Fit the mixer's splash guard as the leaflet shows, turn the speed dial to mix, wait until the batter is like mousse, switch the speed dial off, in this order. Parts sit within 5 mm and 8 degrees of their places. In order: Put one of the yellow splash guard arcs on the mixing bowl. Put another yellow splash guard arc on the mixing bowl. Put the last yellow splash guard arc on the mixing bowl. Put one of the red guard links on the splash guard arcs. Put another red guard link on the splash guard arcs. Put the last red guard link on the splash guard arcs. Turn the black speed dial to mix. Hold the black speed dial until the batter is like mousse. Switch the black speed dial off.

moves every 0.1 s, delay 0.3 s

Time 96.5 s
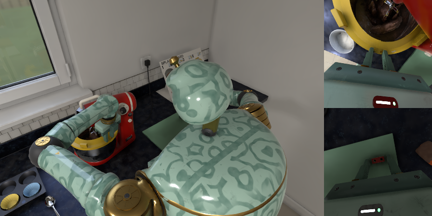C538 R534720514474591531577501564049e601646453 L436680423486598510556499583026e416621351

hold
R500499499500500500460 L500499499500499500518
R500499499500500500460
R500499500500500500465 L500500500500500500500
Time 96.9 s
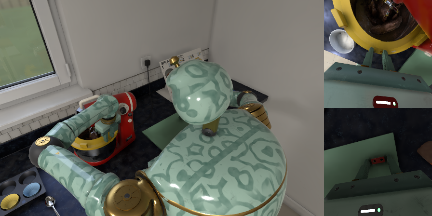C538 R534722514474591531577501564049e601646453 L436680423486598510556499583026e416621351

hold
hold
hold
R500493499 L500493499500500500540
R500484498 L499486499500501500540
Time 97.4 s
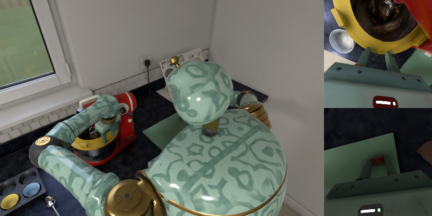C538 R534722514474591531577501564035e601646453 L436680423486598510556499583044e416621351

R500473498 L495480496500507500540
R498466495 L490479492500514500517
R490467480500499500500 L483477490501521500500
R481472464500498500500 L478479489501526500500
R475482450499497499500 L476484490500528501500
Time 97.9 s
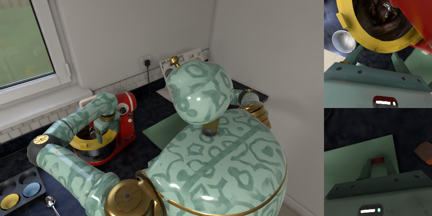C538 R534716513474591531577500564035e603644453 L435675422486598511559499581084e415618350

R471489443499497500500 L476488492500528501500
R468492440499497500500 L476490493501528500500
R467492439499496500500 L475491492501528500500
R467492438500496500500 L474491492501528501500
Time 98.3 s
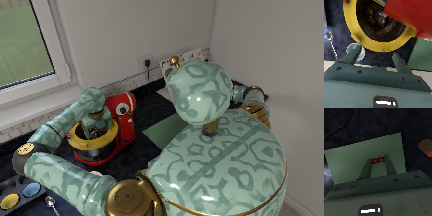C538 R528704500473591531575500566035e606639453 L427667419490598516583499556091e410618341

R467491438500496500500e473508507 L475491492501528501500
R461484445499496500500 L479492493501525501500
R454477452499496500500 L483493494501521500500
R448474456499495500500 L486495495500516500500
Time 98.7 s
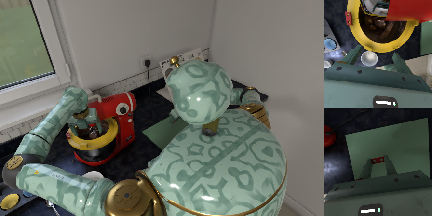C538 R515701475471591529572500569035e602642454 L417663416498598520598499518091e408621333

R446474457500495500500 L489497497500511500500
R447475459500495500500 L494498498500506501500
R449475460500495500500 L499499499
R449475461500495500500
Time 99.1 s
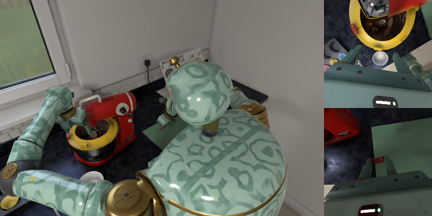C538 R496693454470591527568501574035e582644458 L410660414504598521599499486091e407622330

R449475461500495500500
R449477461499495501500
R450480462499496501500
R453487469500497501500
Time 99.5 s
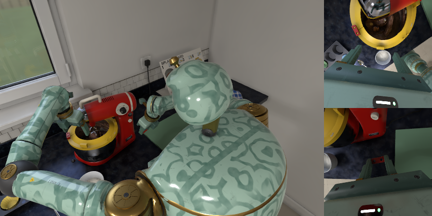C538 R474682438468591525562500578035e555640457 L408659413504598520598499481091e407622330

R457495478500497501500
R465502488
R474505495e483508483
R487504499
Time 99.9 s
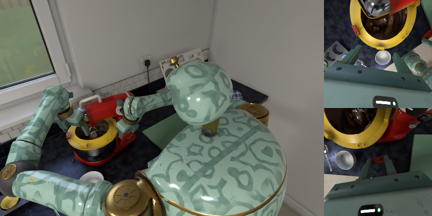C538 R453675423467592523558500581035e532634448 L408659413504598520598500481091e407622330

hold
R501501501
hold
hold
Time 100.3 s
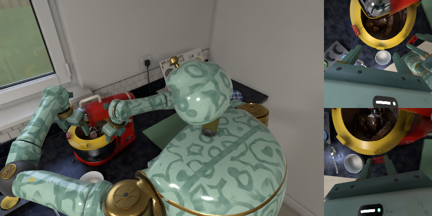C538 R442676419467592522557501582035e523636440 L408659413504598520598500481091e407622330

hold
hold
hold
hold
R496499501500505500500
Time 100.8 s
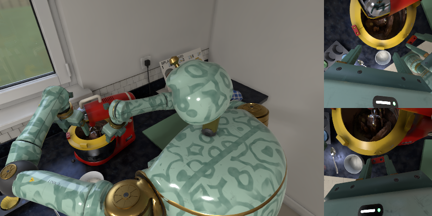C538 R442676419466592522557501582035e523636440 L408659413504598520598499481091e407622330

R493499503500509499500
R491499505501507499500
R492501506501503500500
R494501506
R495501504
hold
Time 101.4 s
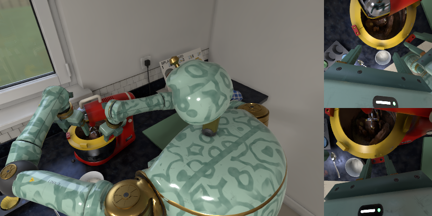C538 R439676421469592525563500577035e521635438 L408659413504598520598499481091e407622330

R498500500
L500499499
hold
hold
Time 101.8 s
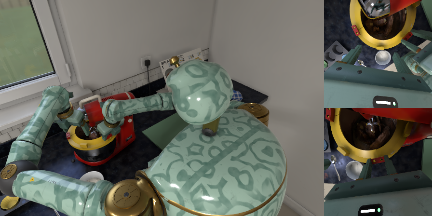C538 R437677423469592525564500577035e520635437 L408659413504598520598500481091e407622330

hold
R501500500
R501502500
R501503500
R501502500
R501502500
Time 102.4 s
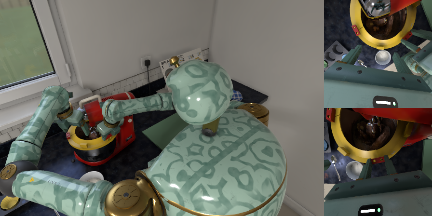C538 R437677423469592526564500577035e519635437 L408659413504598520598499481091e407622330

R502503500
R502505500499500500500
R501508500
R501509499
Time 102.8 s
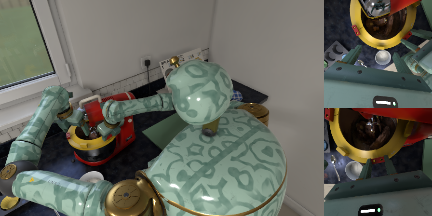C538 R437678423469591526564500577035e520636437 L408659413504598520598500481091e407622330

R501500500500500499500
hold
hold
hold
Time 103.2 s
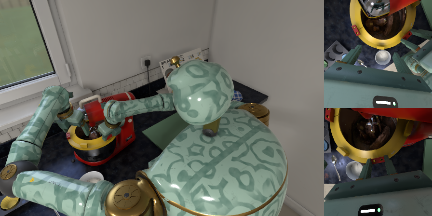C538 R437678423467591525564501577035e520636437 L408659413504598521598500481091e407622330

hold
hold
hold
R500501499500500499500
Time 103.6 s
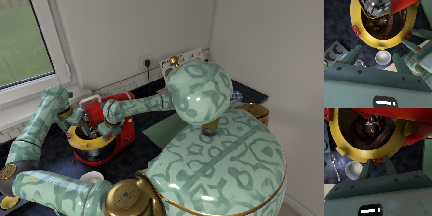C538 R437678423468592525564501577035e520636437 L408659413504598520598499481091e407622330

R500502499
R500503499
R500503499
R501504499
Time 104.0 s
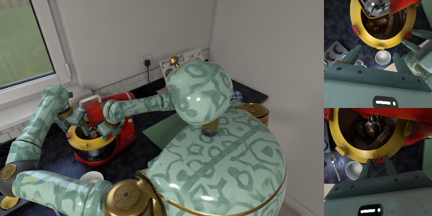C538 R437678423469592525564501577035e520636437 L408659413504598520598499481091e407622330

R501503499
hold
hold
R500500500500500500515
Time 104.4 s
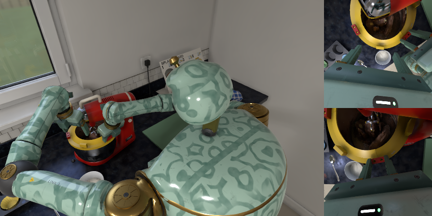C538 R437680423469592525564500577035e520637437 L408659413504598520598499481091e407622330

R500500500500500500511
hold
R501499499
hold
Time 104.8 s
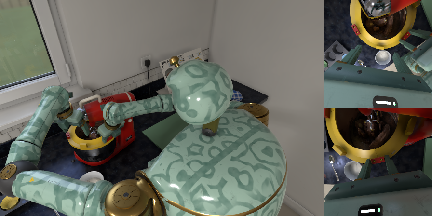C538 R437680423469592525564500577050e520637437 L408659413504598520598499481091e407622330

hold
hold
R502494499500500500506
R505487498502499501500
R509482499506497502500
